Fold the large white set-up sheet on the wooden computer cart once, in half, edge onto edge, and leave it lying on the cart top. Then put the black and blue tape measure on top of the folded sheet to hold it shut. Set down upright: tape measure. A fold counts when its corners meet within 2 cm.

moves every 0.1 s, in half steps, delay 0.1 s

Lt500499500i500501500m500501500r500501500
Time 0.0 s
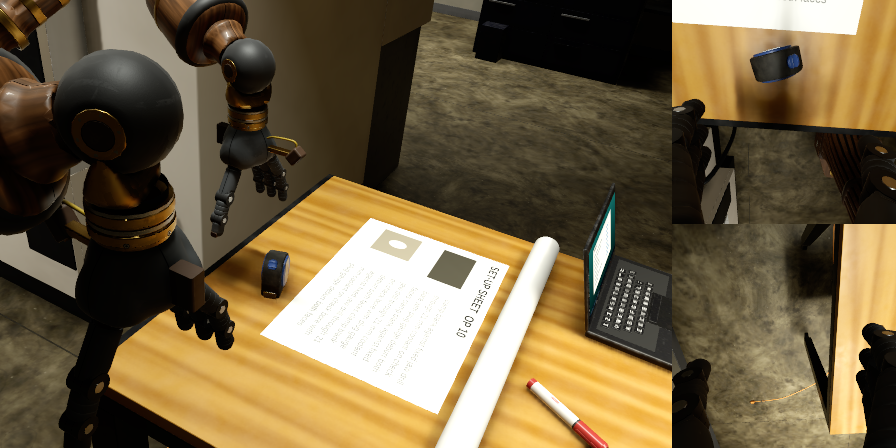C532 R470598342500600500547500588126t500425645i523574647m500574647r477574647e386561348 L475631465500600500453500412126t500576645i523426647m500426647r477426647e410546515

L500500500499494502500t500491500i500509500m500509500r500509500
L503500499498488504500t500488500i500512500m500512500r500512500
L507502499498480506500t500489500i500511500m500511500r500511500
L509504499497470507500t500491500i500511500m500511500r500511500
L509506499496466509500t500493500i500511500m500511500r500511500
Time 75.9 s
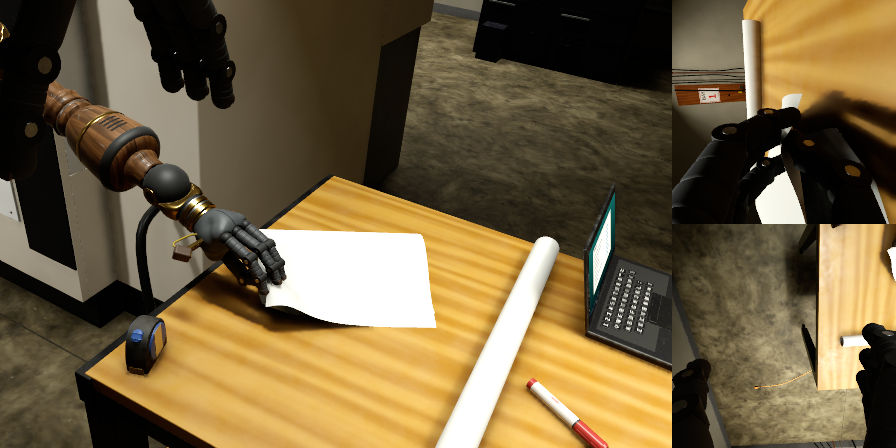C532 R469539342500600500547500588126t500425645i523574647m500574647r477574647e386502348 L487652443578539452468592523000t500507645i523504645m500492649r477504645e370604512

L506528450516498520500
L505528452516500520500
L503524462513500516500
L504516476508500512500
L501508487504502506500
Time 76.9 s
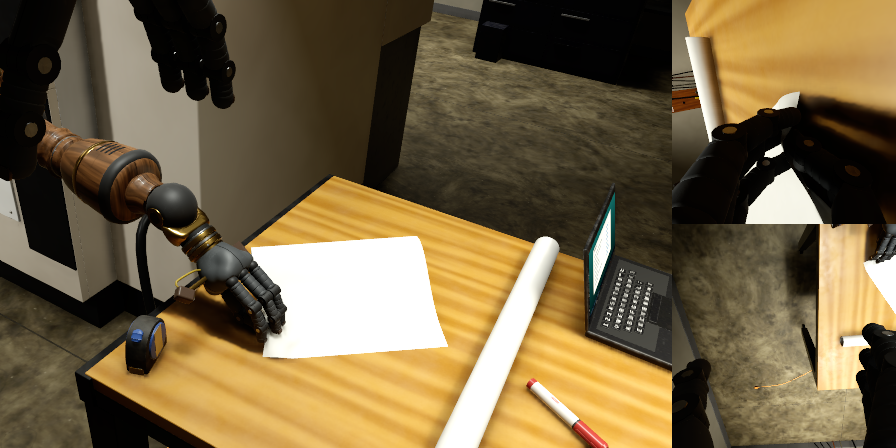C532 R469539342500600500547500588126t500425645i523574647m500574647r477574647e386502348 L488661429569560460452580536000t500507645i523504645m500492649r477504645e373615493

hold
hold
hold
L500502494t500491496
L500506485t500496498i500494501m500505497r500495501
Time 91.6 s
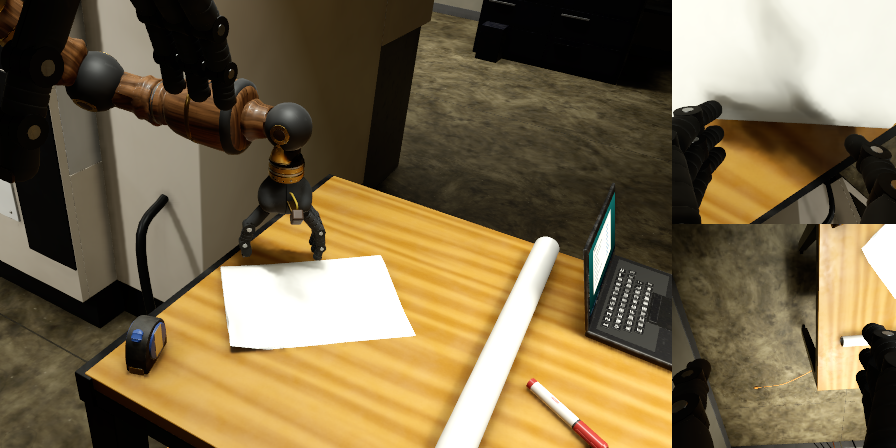C532 R470539342500600500547500588126t500425645i523574647m500574647r477574647e386502348 L489656477500600501402500479104t500562645i523441646m500441647r477440647e407597500

L446444438495518502500t500494500i500512500m500512500r500511500
L445462418492520503500t500494500i500512500m500512500r500511500
L448476408490518504500t500492500i500512500m500512500r500511500
L448482407488518503500t500491500i500505500m500505500r500511500
L446484408486516503500t500490500i500505500m500505500r500505500
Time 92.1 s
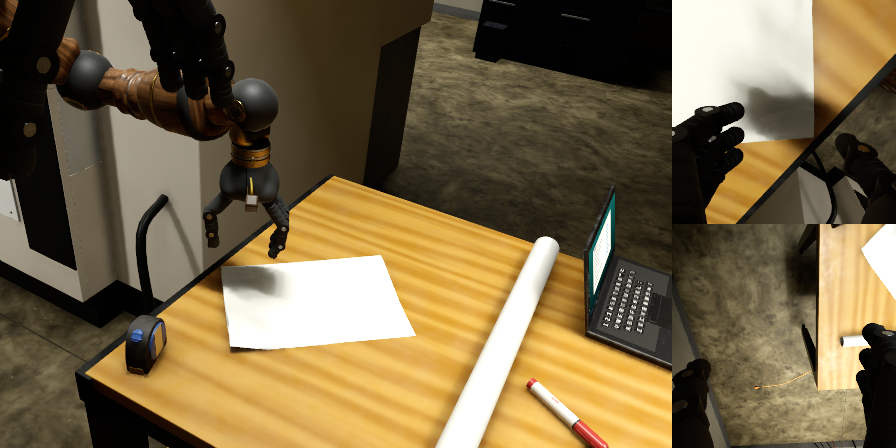C532 R470539342500600500547500588126t500425645i523574647m500574647r477574647e386502348 L473643455498600494400498496075t500553645i523460647m500460647r477459647e401600501

L442484410487514501500t500489500m500503500r500504500
L439484413487514501500t500489500m500503500
L437486413487514501500t500499500r500503500
L437490413484514502500t500497500i500504500m500504500r500504500
L436494414482514501500t500500499i500501500m500501500r500501500
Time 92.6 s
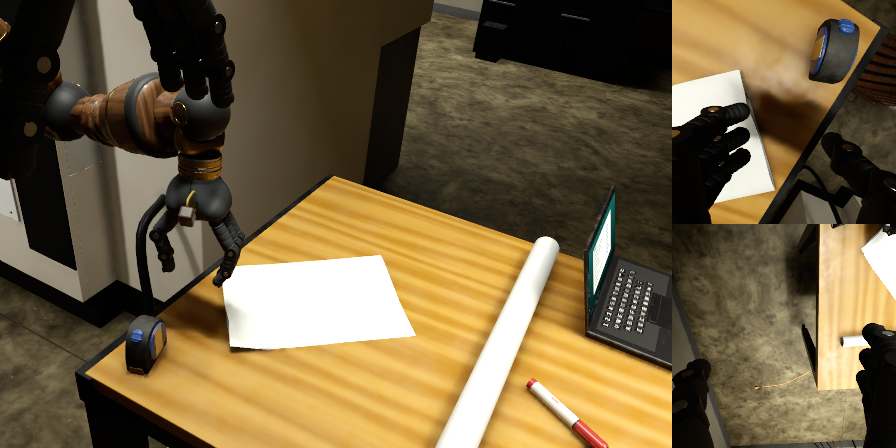C532 R469539342500600500547500588126t500425645i523574647m500574647r477574647e386502348 L457640430496598481401498510062t500543645i523463647m500463647r477464647e393610489

L438498420483512499500t500495500i500502500m500502500r500501500
L451500436487510501500t500497500i500499500m500499500r500498500
L467500456491506501500t500497500
L483502478494502500500r500499500
Li500499500
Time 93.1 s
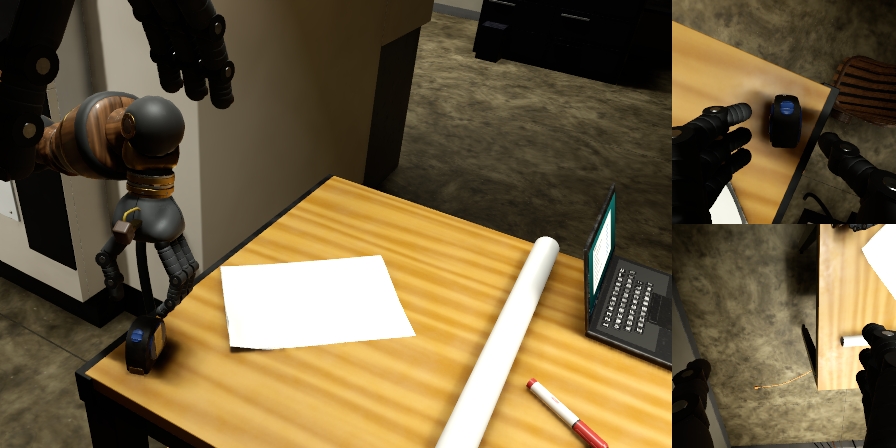C532 R469539342500600500547500588126t500425645i523574647m500574647r477574647e386502348 L445639415495596472402500518058t500540645i523464647m500464647r477463647e385617478

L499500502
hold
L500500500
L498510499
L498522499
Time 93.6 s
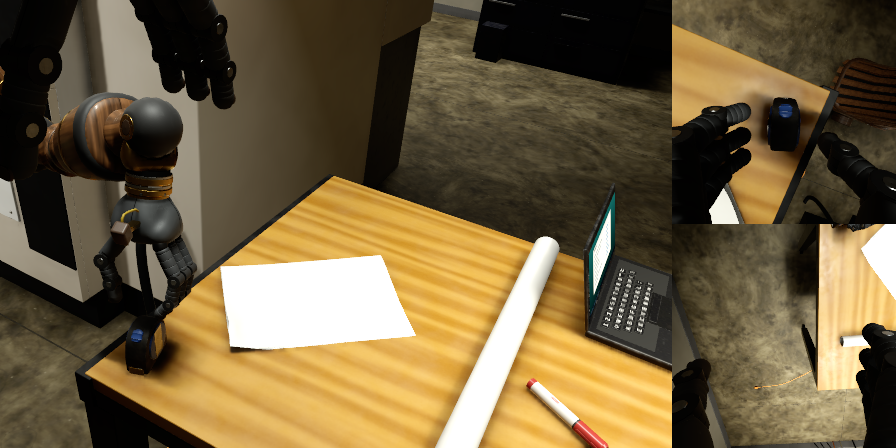C532 R470539342500600500547500588126t500425645i523574647m500574647r477574647e386502348 L445641415495596471402500518058t500539645i523463647m500463647r477463647e384617478

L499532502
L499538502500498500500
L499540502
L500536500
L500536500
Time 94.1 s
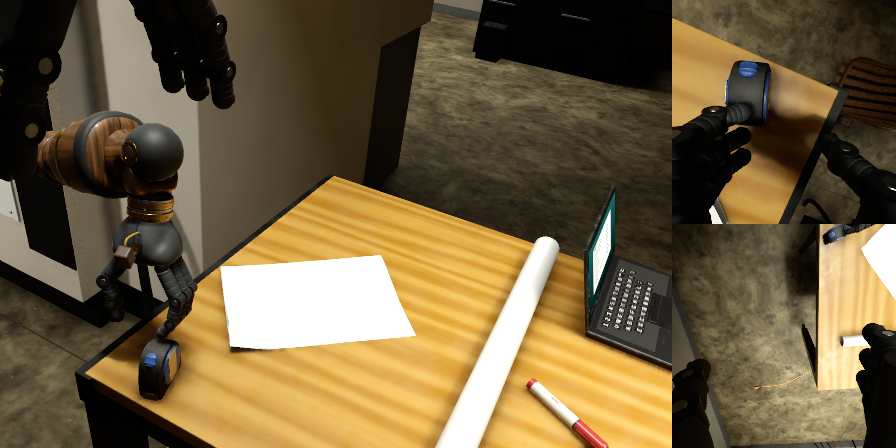C532 R470539342500600500547500588126t500425645i523574647m500574647r477574647e386502348 L446650415495595470401500517058t500539645i523464646m500463647r477463647e380618478

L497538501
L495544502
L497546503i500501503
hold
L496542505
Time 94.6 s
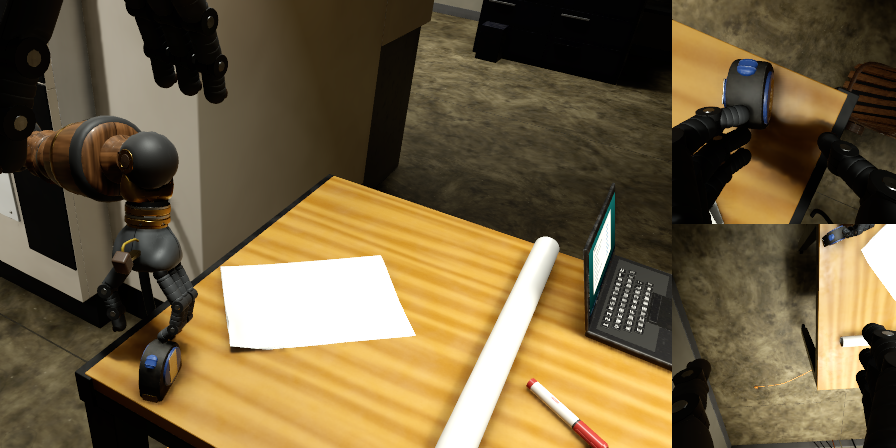C532 R468539343501600500547500588126t500425645i523574647m500574647r477574647e386502348 L446652415500594466402506516058t500539645i523464641m500463647r477463647e377618480

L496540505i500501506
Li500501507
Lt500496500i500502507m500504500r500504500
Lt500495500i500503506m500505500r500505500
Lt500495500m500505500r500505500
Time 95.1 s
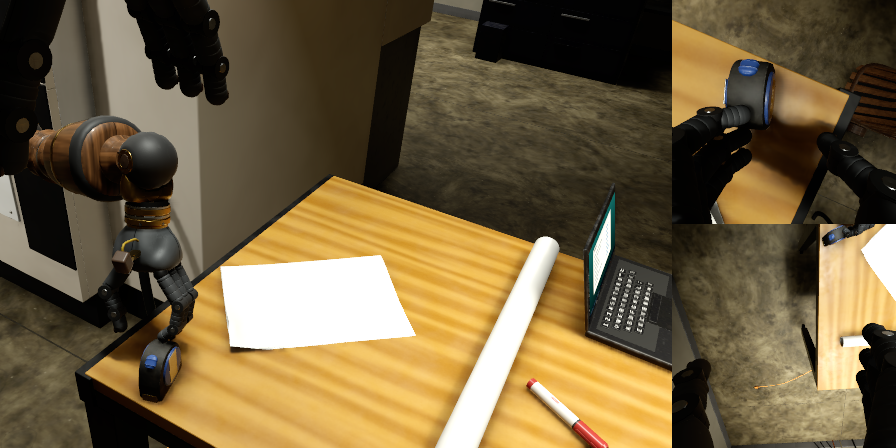C532 R468539343501600500547500588126t500425645i523574647m500574647r477574647e386502348 L446652415501594465402507516055t500538645i523465642m500465647r477465647e377618481

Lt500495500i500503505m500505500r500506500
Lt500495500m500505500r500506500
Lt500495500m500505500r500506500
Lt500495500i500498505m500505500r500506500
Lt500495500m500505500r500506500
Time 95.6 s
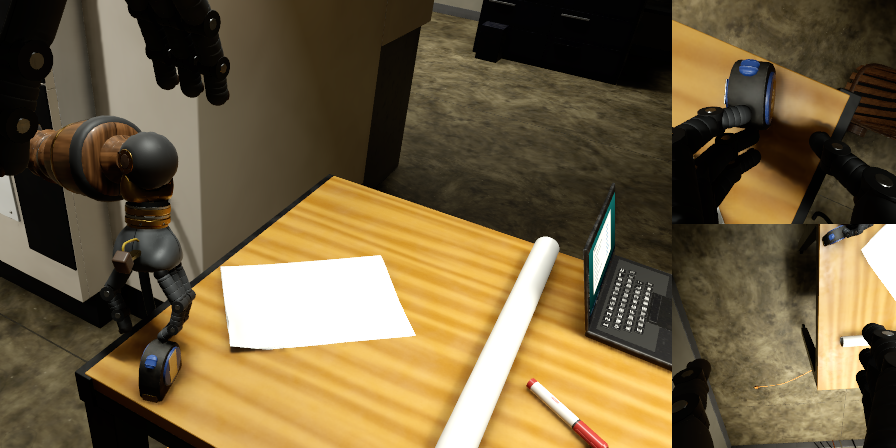C532 R468539342500600500547500588126t500425645i523574647m500574647r477574647e386502348 L446652415501594465402507516041t500530645i523465642m500471647r477474647e377618481

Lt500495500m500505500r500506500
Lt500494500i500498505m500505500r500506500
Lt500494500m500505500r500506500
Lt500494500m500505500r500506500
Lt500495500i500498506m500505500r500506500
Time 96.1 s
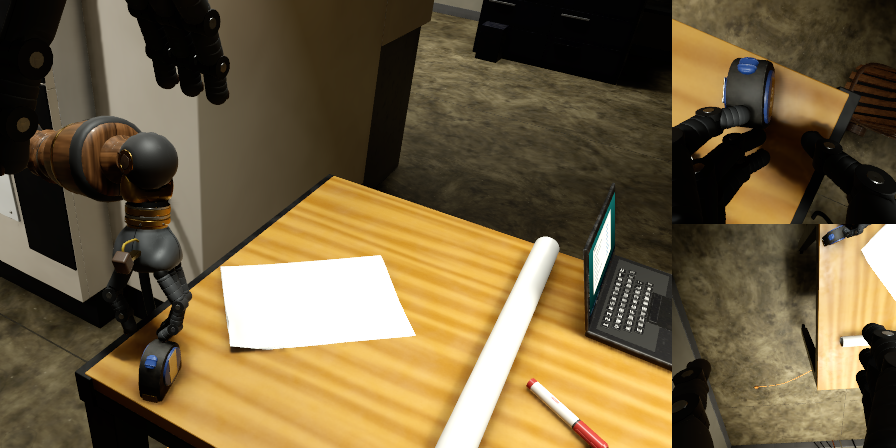C532 R468539343500600500547500588126t500425645i523574647m500574647r477574647e386502348 L446652415501594466401506516027t500523645i523464641m500478647r477483647e377618481

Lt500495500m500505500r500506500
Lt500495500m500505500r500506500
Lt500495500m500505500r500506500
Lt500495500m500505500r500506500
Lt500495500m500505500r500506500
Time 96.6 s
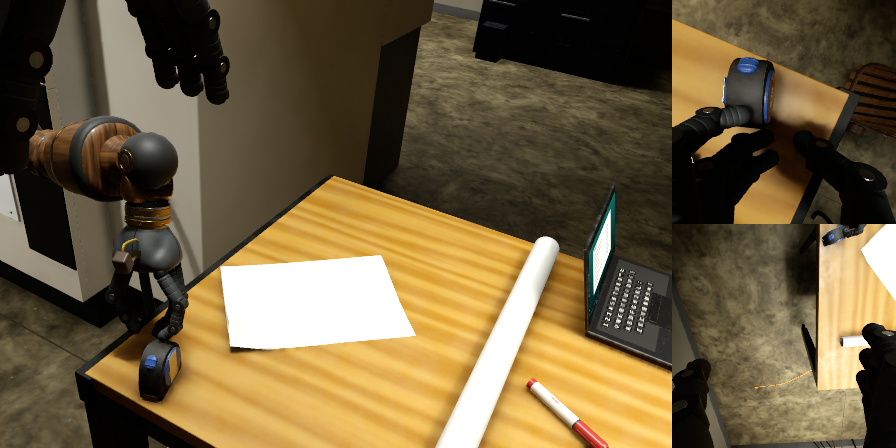C532 R468539343500600500547500588126t500425645i523574647m500574647r477574647e386502348 L446652415501594466401506516013t500516645i523464641m500485647r477491647e377618481

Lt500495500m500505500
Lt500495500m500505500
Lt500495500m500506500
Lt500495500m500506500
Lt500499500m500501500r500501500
